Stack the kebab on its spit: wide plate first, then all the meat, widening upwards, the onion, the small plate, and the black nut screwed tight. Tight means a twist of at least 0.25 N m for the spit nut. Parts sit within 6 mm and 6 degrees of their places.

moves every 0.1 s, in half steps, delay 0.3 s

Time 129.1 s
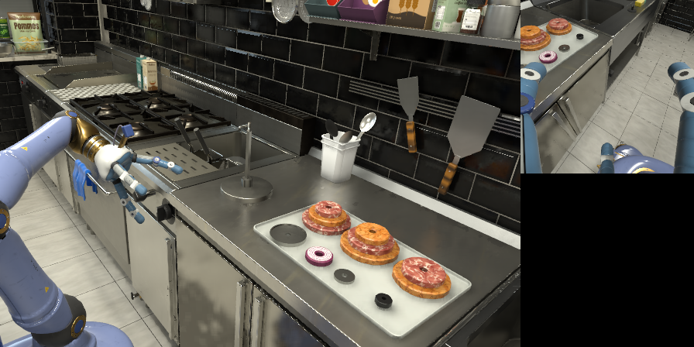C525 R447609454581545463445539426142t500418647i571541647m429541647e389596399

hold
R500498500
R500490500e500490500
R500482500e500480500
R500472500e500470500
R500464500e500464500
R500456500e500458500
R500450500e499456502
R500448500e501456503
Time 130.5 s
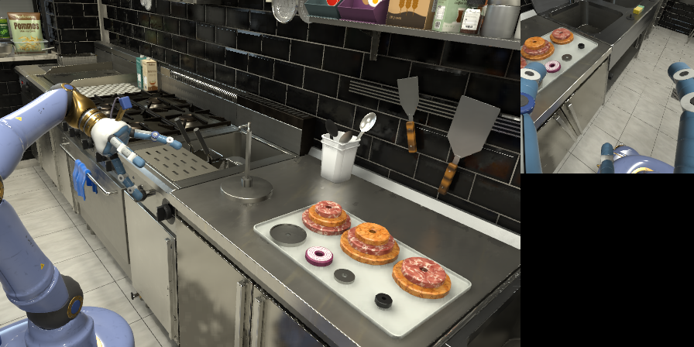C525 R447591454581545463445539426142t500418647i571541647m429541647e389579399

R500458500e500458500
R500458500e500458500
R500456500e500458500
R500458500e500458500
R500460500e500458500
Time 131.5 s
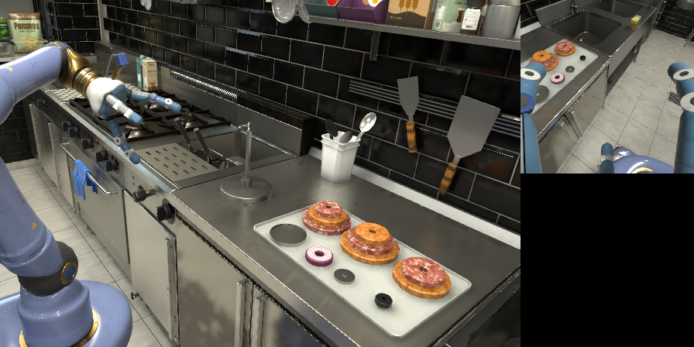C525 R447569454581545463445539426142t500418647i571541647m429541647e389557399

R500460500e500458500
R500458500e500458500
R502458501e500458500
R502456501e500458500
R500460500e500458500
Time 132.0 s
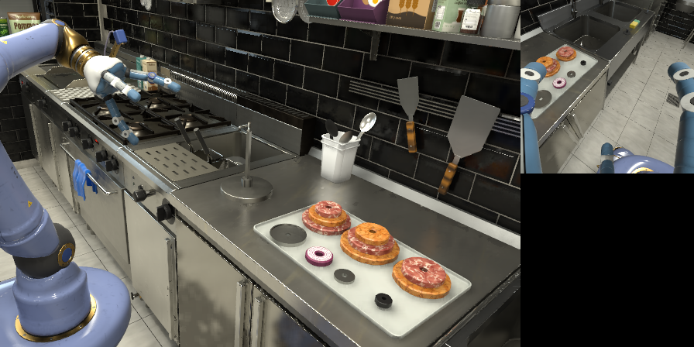C525 R447558454581545463445539426142t500418647i571541647m429541647e389546399

R500458500e500458500
R500458500e500458500
R500464500e499458497
R500474500e499462497
R501482498e499474497
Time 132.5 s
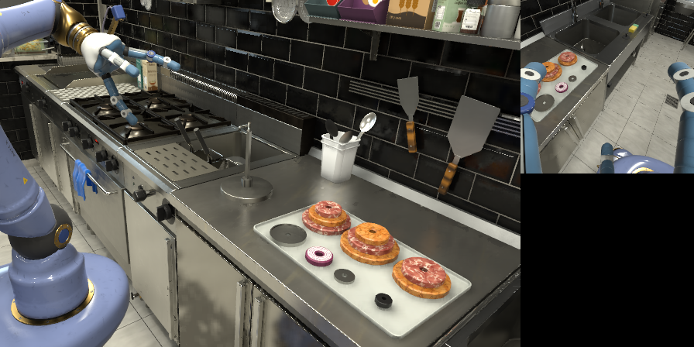C525 R447547454581545463445539426142t500418647i571541647m429541647e389535399

hold
R500496500
hold
hold
hold
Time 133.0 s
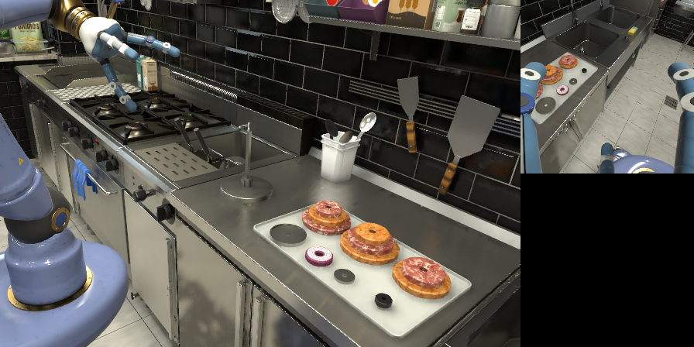C525 R448542454581545463445539426142t500418647i571541647m429541647e389529399

B502499499
B509498497
B520495493
B530492489
B537490486
B541489485
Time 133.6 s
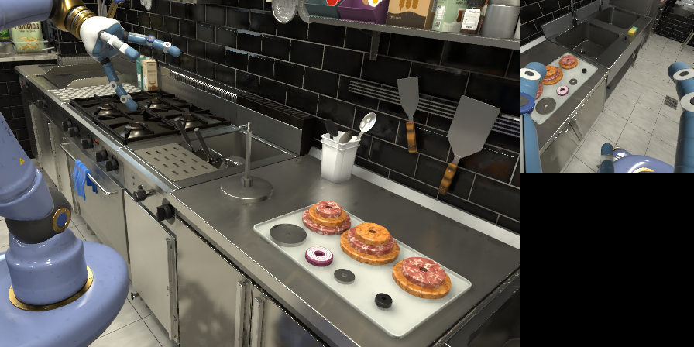C525 R449541454581545463445539426142t500418647i571541647m429541647e392529401

B541488485
B539489486
B533491488
B525494491
B513497495
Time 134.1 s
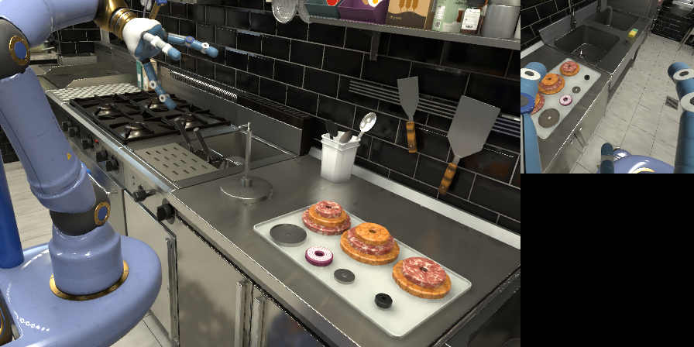C525 R470542461579545458441538429142t500418647i571541647m429541647e410529410

hold
hold
hold
hold
hold
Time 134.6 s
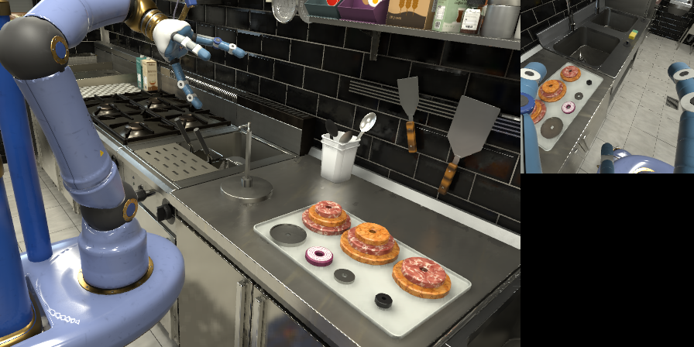C525 R479541463578545457439539431142t500418647i571541647m429541647e416529413

hold
hold
Rt500501500i499499500m501499500
Rt500502500i497499500m503499500
Rt500521506i497499500m503499500
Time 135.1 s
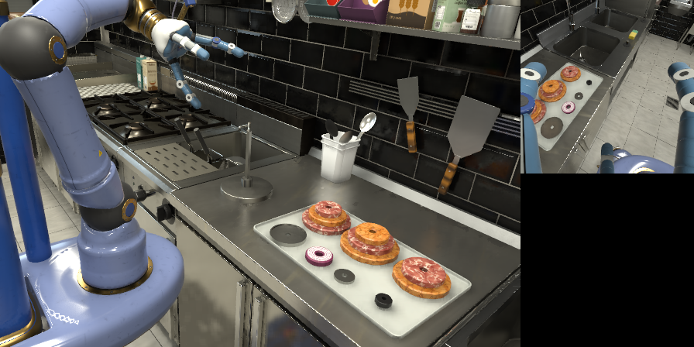C525 R479542463578545457439539431142t500418647i570541647m430541647e416529413

Rt500529507i497498500m503498500
Rt500529506
Rt500533500
Rt500533497
Rt500533493
Rt500532488
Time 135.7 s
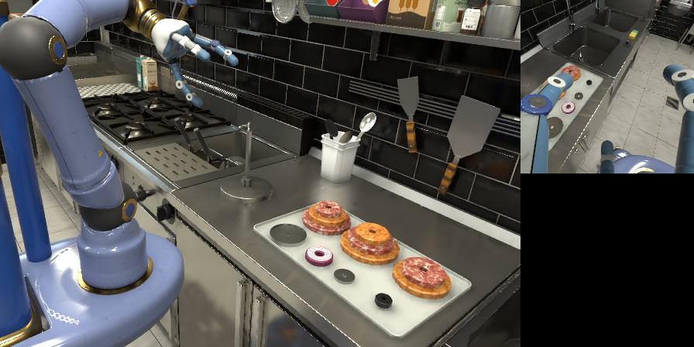C525 R479541463578545457439539431115t500456654i566538647m434538647e416529413

Rt500530483
Rt500528479
Rt500521479
Rt500512487
hold
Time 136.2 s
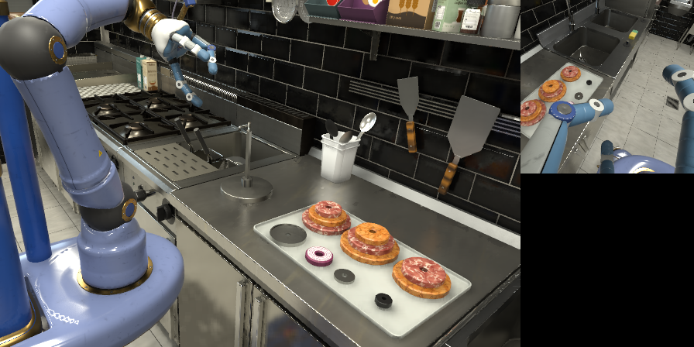C525 R479541463578545457439539431091t500509634i566538647m434538647e416529413

R501500503501500498500
R505502509504502495500
R511506519508506493500t500500499
R517512528512510488500t500501496e498492532
R522518537515512483500t500500497e496490540
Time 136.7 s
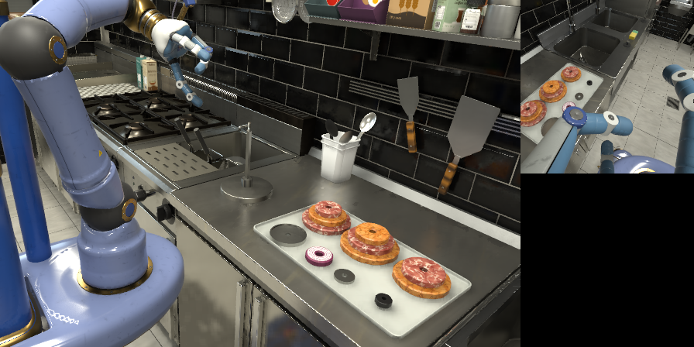C525 R479542464579545457440540431099t500521621i566538647m434538647e416529414

R527524544521514479500t500500497e500488549
R537532552527514477500t500500497e506486556
R548544557529514476500t500500497e514488562
R555556560534514476500e522490569
R563570562540516477500t500500499e531492573
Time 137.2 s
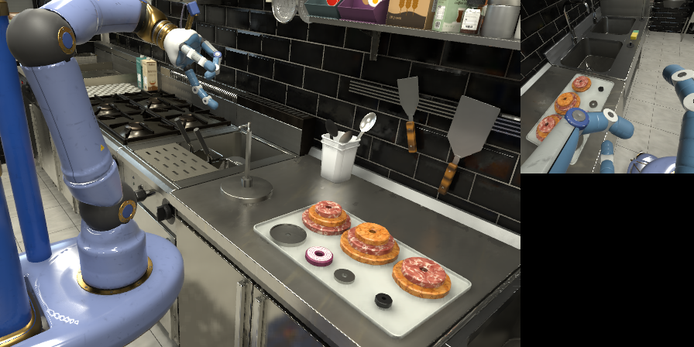C525 R484546473580540454440557445100t500521617i566538647m434538647e416527422

R572584557545516480500e543494572
R577600551549518482500e553498568
R578614545554520484500
R580628537561522490500t500500501
R575638528567526495500e585514544
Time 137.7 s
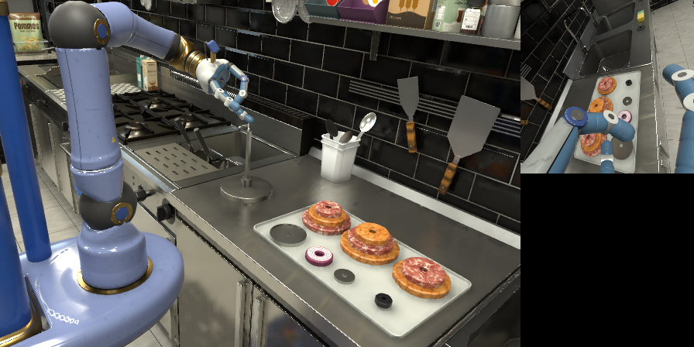C525 R502569489580540455449584483100t500521614i566538647m434538647e427524445

R567646517572532498500t500500502e597520529
R558650508575538501500t500500501e602526514
R547650505578542505500t500500498e602530501
R535644501580550510500t500500497e601534485
R522634500581556513500e595538469
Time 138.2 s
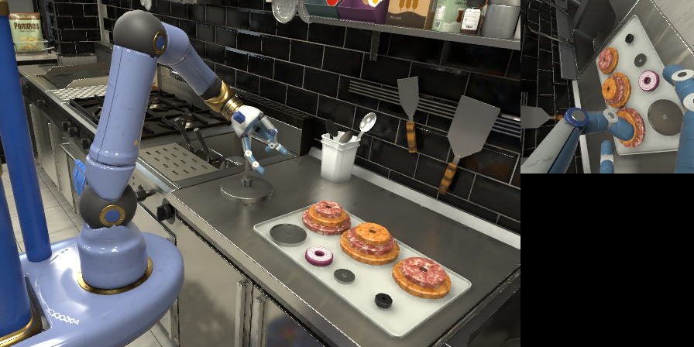C525 R519608497571560463459578547100t500521616i566538647m434538647e451529456

R513620500580560514500t500500499e591542455
R504604502578562518500e584544443
R499586506573564520500e574544436
R496572509570564521500e564546433
R497554512564562520500t500500501e554546431
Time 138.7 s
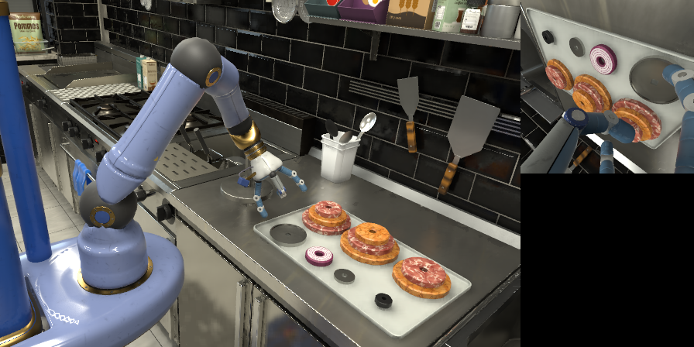C525 R523643501550585484495522597100t500521613i566538647m434538647e476540448

R496538513557558521500e544544432
R498526513550554520500t500500501e535540437
R498516513544548519500t500500502e526536442
R500508509536540518500e518532449
R501504507529530514500t500500502e513526460
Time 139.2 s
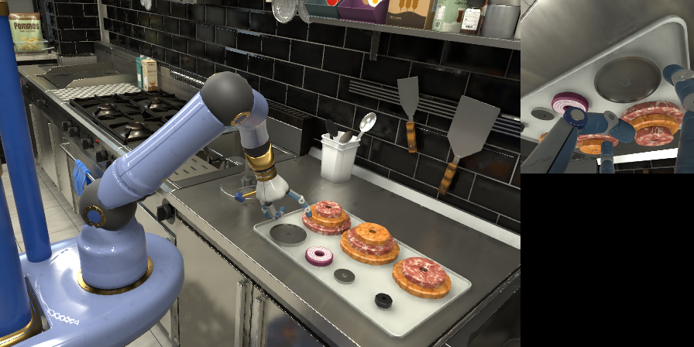C525 R523655507533594508545477586100t500522614i566538647m434538647e488549435

R501502507520522510500t500500501
R500500504513512506500t500500498e504510482
R499500502t500500497
R501500498503502499500t500500497
hold
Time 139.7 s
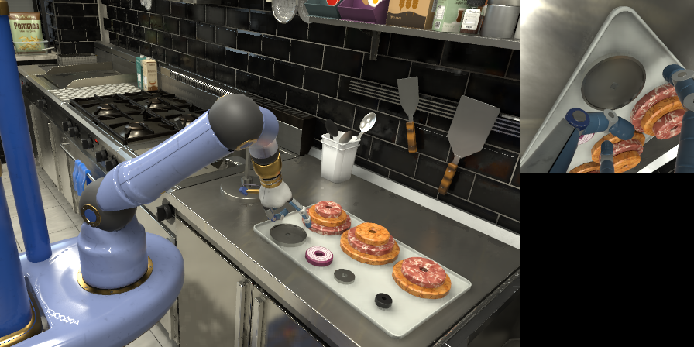C525 R523655511526593525572464560100t500522616i566538647m434538647e493557423

hold
R497520501
R497538501e517520511
R499546502t500500501
R500544500
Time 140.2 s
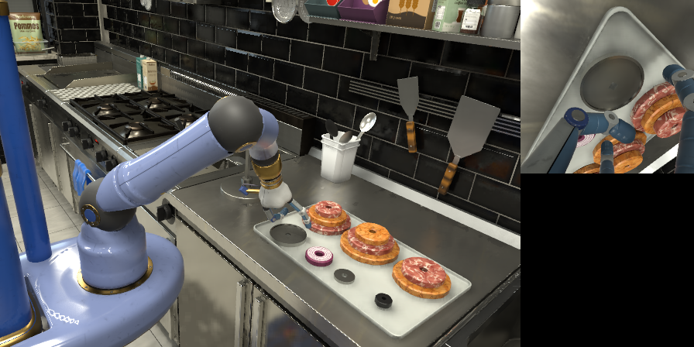C525 R523657511527593526572463559100t500522613i566538647m434538647e493557423

R501540498
R501534498t500500502
R501526498
R501518498t500500502
hold
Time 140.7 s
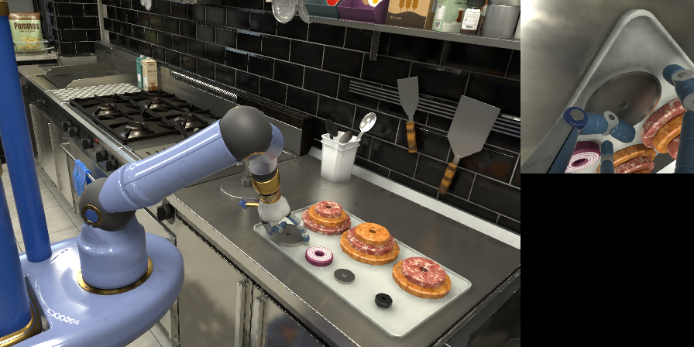C525 R523668511526593526572463559100t500522614i566538647m434538647e498563426

Rt500500498
Rt500500497
hold
Ri495497500m505497500
Ri483490504m517490504
Ri480489504m520489504
Ri480490502m520489502
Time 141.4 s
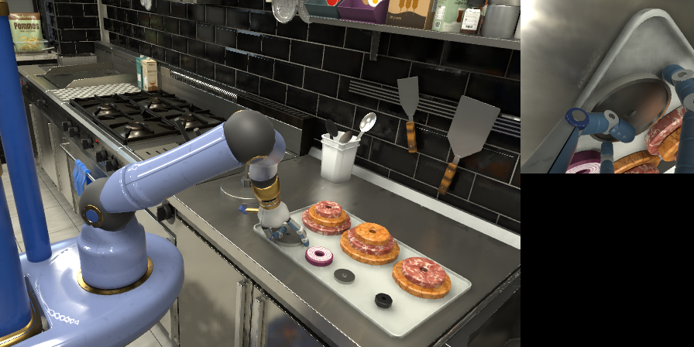C525 R524670510527593526572463559100t500522613i566538647m434538647e498564427

Ri479492502m520490502
R498502499499500502500t500500501m520492502
Ri479494502
Rt500500502
hold
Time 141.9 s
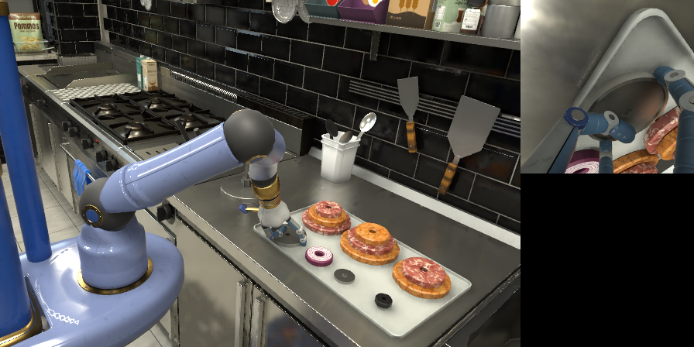C525 R524670511527593526572463559088t500522613i560531649m440531649e498564427

Rt500500502
hold
hold
hold
R504500502
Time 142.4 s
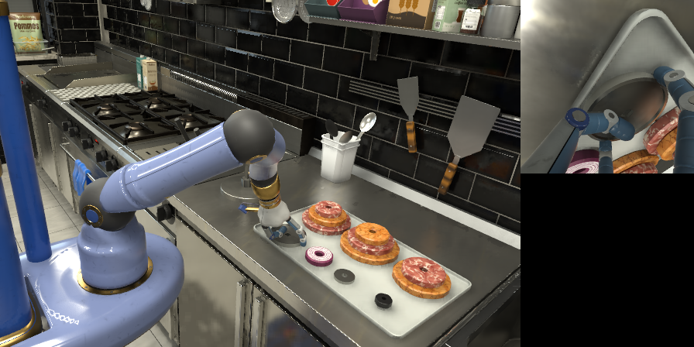C525 R524670511527593526572463559088t500522616i560531649m440531649e498564427

R506496505
R506486505
R504470506e495492493
R493448519500498500500e487482498
R484430537e483474512
R476424553500496500500e483472525
R471422564500494500500e488476534
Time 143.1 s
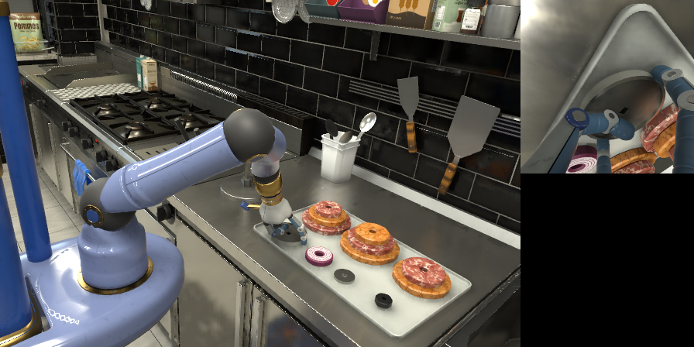C525 R525666512526593525572464559086t500522616i559529649m440527649e497562427

R468422569501494498500e488478539
R466422570501494498500
R467420568500494500500
R467420568500492500500
R470420570502492501500e491490545
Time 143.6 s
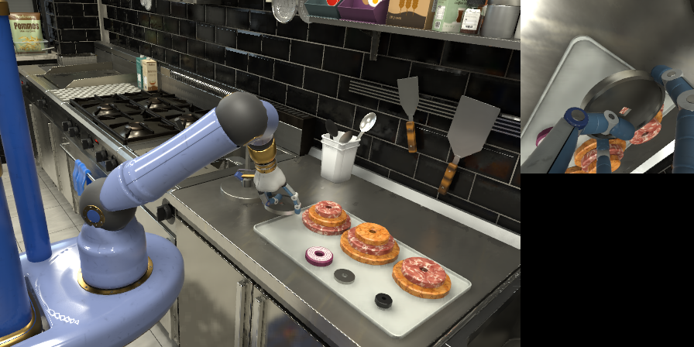C525 R518646527525593526569464562086t500522616i559528649m440527649e493555435

R470422570503492499500e492494547
R470422570501492498500e489494550
R467420568501494498500
R468422569501494498500
R468426571503494499500
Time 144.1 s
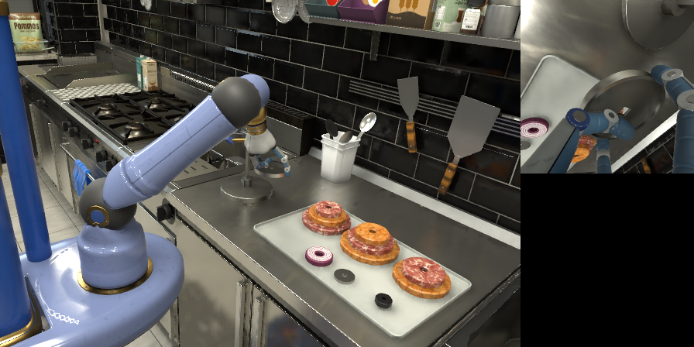C525 R509626546523593528565464567086t500522616i559528649m440527649e491553448

R468434575502494501500e484506570
R468440580500494500500e481512580
R464454587501494498500e473516587
R461468588e468520589
R466482575
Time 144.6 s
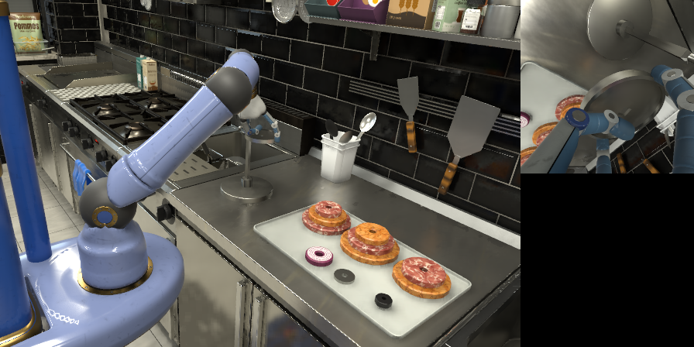C525 R500607565521593529561464570086t500522616i559528649m440527649e486553466

R473492556503498499500
R485498531
hold
hold
R501496498
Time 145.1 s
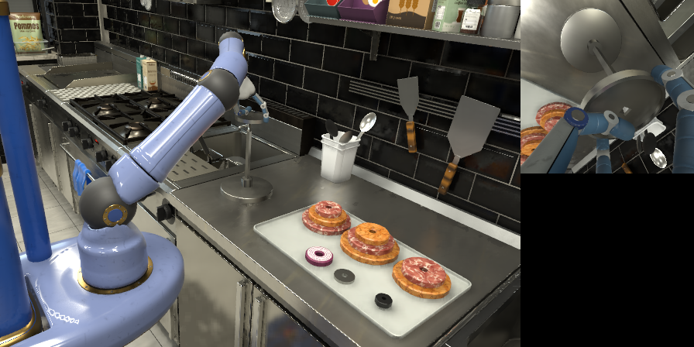C525 R492602584520594529559465572086t500522616i559528649m440527649e479558484

R500498500501500498500
R498500499
R498504499
R500506500
R499508502503498499500
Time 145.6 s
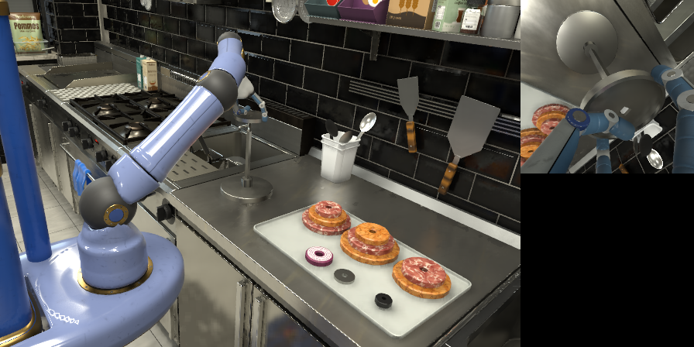C525 R492602585521593530559464572086t500522616i559528649m440527649e479558484

R498508499
R499508497500498500500
R500508500
R500510500
R500508500
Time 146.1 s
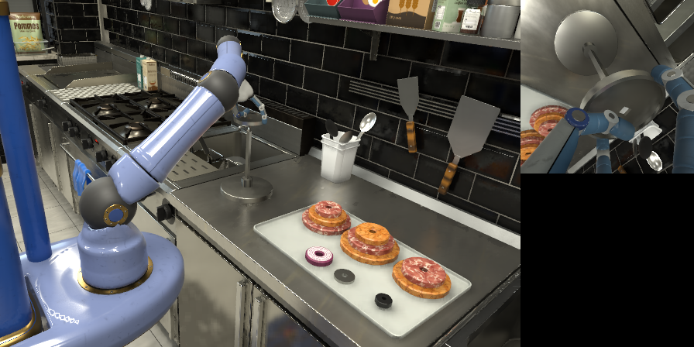C525 R492605585521593531558463572086t500522616i559528649m440527649e480558484

R500506500501498498500
R500506500
R498506499
hold
hold
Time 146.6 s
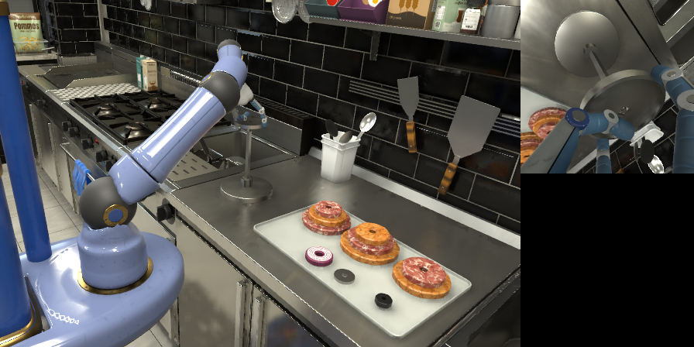C525 R492608585520593531557463573086t500522616i559528649m440527649e480559484

hold
hold
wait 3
R501510498
R501522498
R501530498
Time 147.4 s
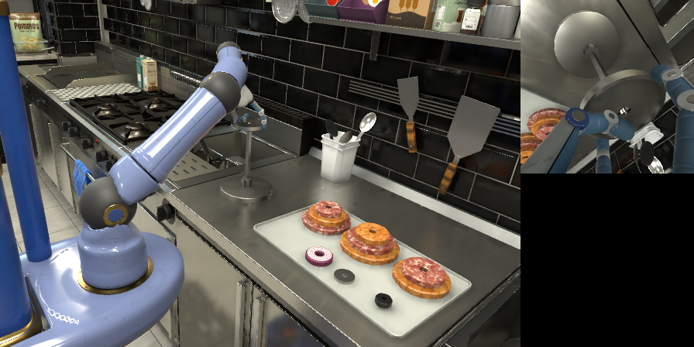C525 R492609585521593531557463573086t500522616i559528649m440527649e480559484

R501532498e515514496
R501542498
R499554497
R498572499
R498588499
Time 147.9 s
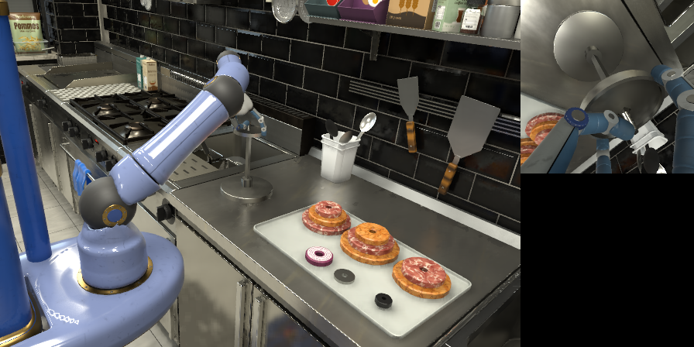C525 R492616585521593531557463573086t500522616i559528649m440527649e482561483

R502600501t500498498e522536506
R501596498t500499497
R501592498t500498498
R499586502t500500498
R499566502t500501500
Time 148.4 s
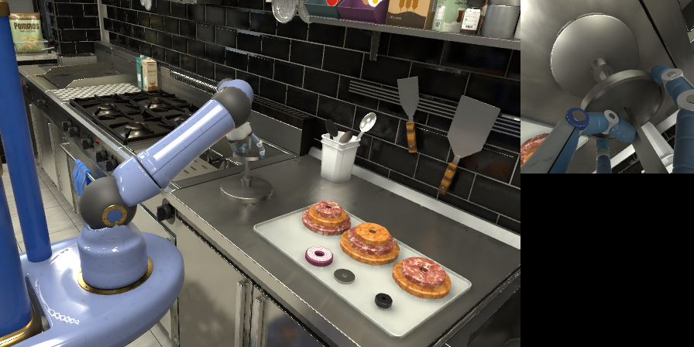C525 R492641585521593530557463573086t500521612i559528649m440527649e488569484

R500544500t500501501e511524505
R498528499e510520503
R501520498e506512501
R501510498t500500502e502504501
Rt500499501
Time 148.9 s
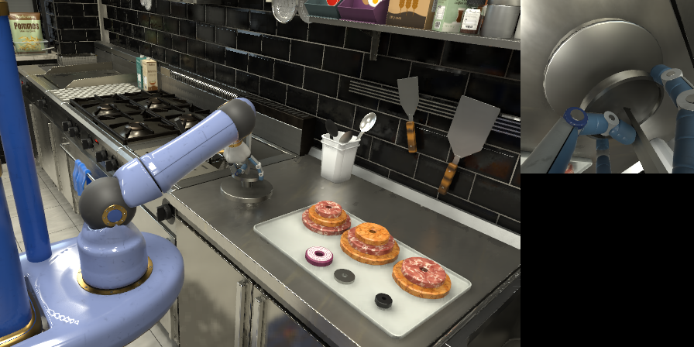C525 R492657585521593531557463573086t500522612i559528649m440526649e490576487

Rt500498500
Rt500499498
Ri505503500m495503500
Rt500501499i499500502m501499502
Ri496498503m504498503
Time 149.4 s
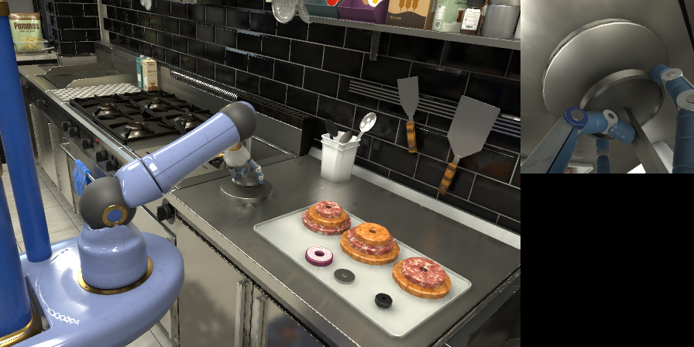C525 R492659585521593531557463573085t500520612i559528649m440526649e490576487

R500502500i494497503m502499502
R498500499499500502500t500500501i496498503m500500502
Ri499500501m497502500
R501500498i505504499m493505498
Rt500500501i512509496m489508496
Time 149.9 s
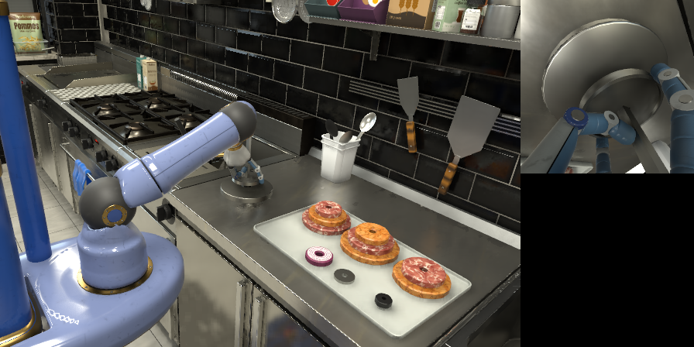C525 R492658585520593531557463573088t500521611i560528652m437527651e490576487

R500502500t500500502i515511494m491506497
Ri509508496m497505498
R500500500t500500502i502504498m501505499
Ri498503499m501505499
Rt500500502m501504499
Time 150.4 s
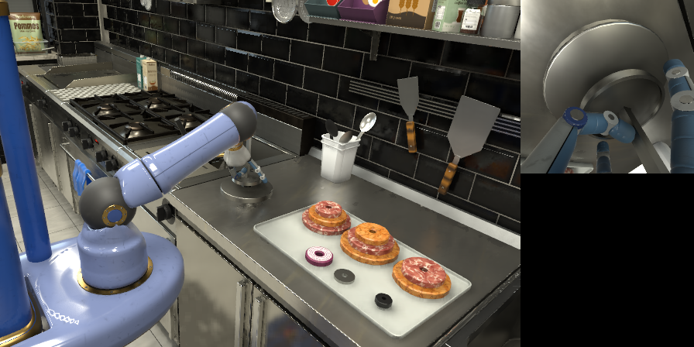C525 R492659585520593530557464573108t500521614i574538647m427535648e490576487

R500496500t500500499
R496480494t500499498
R491462487t500496500
R485448480t500499497i499500500
R482444473t500501497m500500499
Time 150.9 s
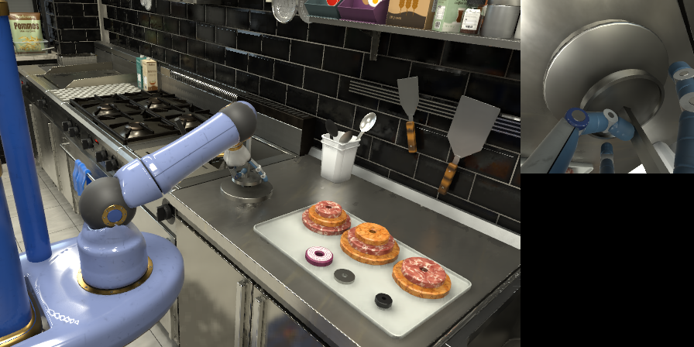C525 R491657585520593531557464573107t500521614i572541647m429540647e490575486

R472446462
R464446451t500502500e494452457
R465454449t500500505m499501500
R470464456t500499508
R484482474t500500502
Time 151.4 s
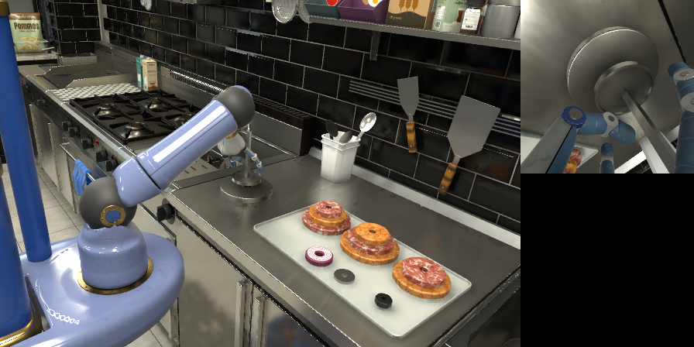C525 R485643576520593531557463573107t500522612i571541647m430540647e489563477

R493494492t500500498
R500500500
hold
Rt500498504i497498500m501500499
Rt500484519m508495502
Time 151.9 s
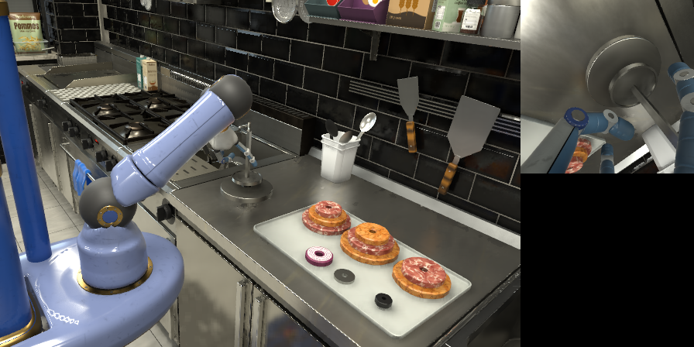C525 R481639570520593531557463573108t500521615i571541647m429541647e487558472

Rt500484515i498499500m513492504
Rt500486510m514492504
Rt500476516m512493502
Rt500470518m508495500
Rt500471513m507496500
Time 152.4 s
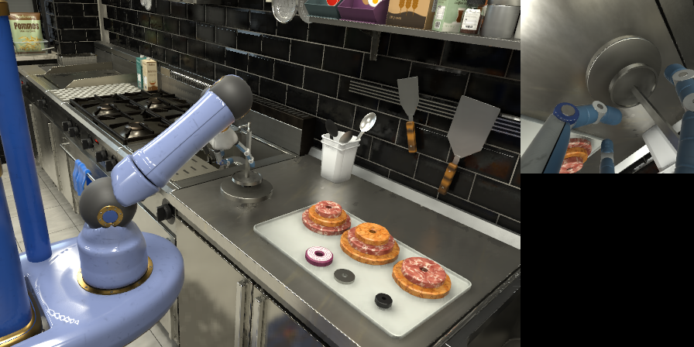C525 R481639570520593530557464573086t500505631i568539647m440534650e487558473

Rt500472506m507496499
Rt500472503m506497499
Rt500472501m506497498
Rt500471498m506497498
Rt500471495m506497498
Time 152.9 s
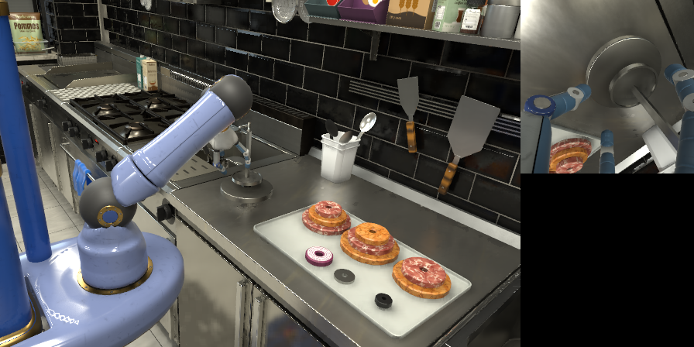C525 R481639570520593530557464573099t500460650i568539647m453527650e487558473

Rt500472492
R504500497501496498500t500473489
R527502491498484490500t500476488m501499499
R555504482494466481500t500483491
R576506477487448471500t500489494e523510471
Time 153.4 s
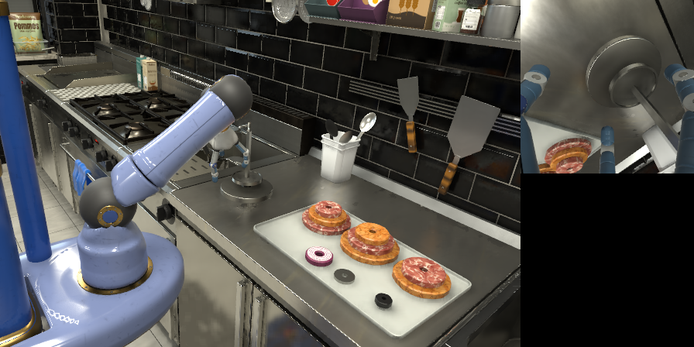C525 R481639570520593531556463574124t500414643i568539647m460523647e487558472

R587506471483434463500t500492495e523510467
R587502471478430458500t500493495e516504468
R581498471475430456500t500493494e510498471
R576496472473430456500t500494495e507496477
R572498475468430456500t500498497e503496479
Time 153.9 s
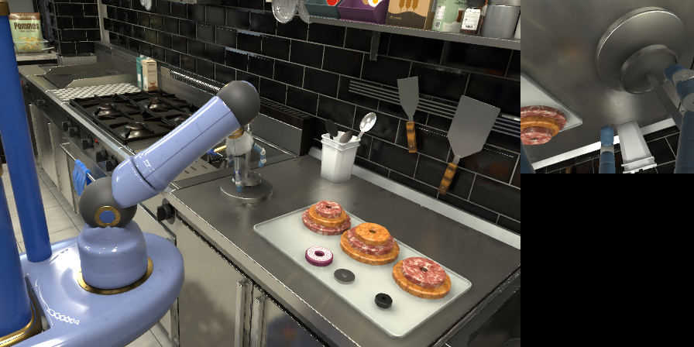C525 R500641563530590531505466594138t500392631i567539647m461522646e492560465

R570498476466434457500e503496486
R570500476463436457500t500501500e503496486
R568500475458436457500e501496489
R567502473457438457500e498496490
R568502475454440458500e498496495
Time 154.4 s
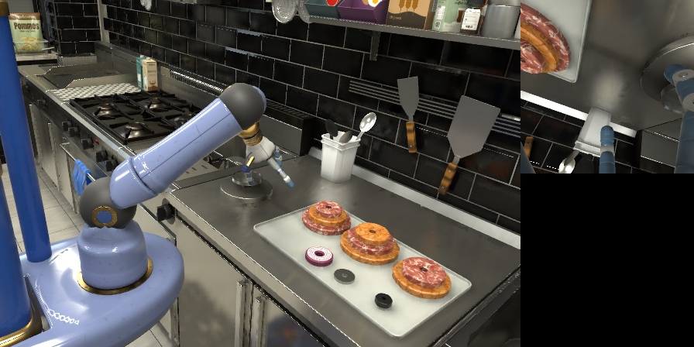C525 R520642553545585529440504580141t500388626i567539647m461522646e494559459

R570502476451442458500e500498500
R576504477448444461500e501502503
R581504475445444462500e503506504
R588504474445448462500e505508504
R594502472446452465500e506510505
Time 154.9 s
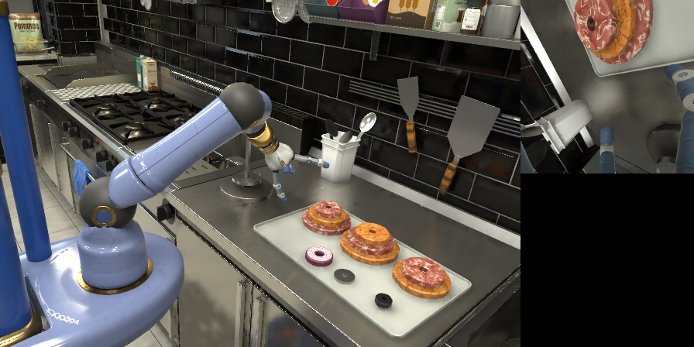C525 R538642545559577524420551532141t500388626i567539647m461522646e494559458

R581502475459466474500e508512502
R559502480477482484500e508512497
R532500489490494493500
hold
R500500500500500500500
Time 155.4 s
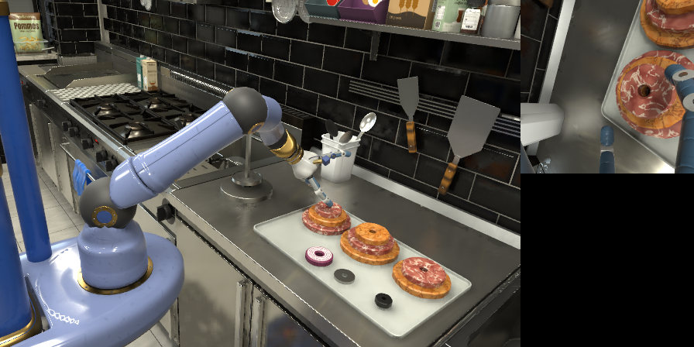C525 R564641537571568518438573472141t500388626i567539647m461522646e496562458

R498500499
hold
R500502500
R500520500
R499538497
R499546497
R499542497
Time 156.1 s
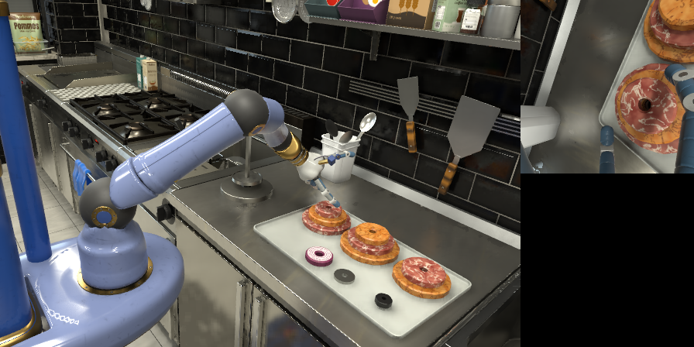C525 R565642536572567517439573470141t500388626i567539647m461522646e496563458

R498530499
R497520501
R497510501
hold
hold
